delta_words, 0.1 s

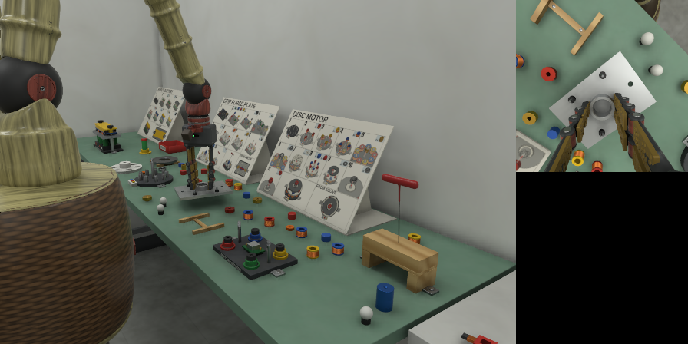R -176 379 1207, 0 100 1, -97 0 26, 40. Base. Camera 449, 0 28 96, 100 1 0

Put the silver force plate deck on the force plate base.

R right 19 up 14 near 44 tipnear 1 cw 10 close 9 B500500500
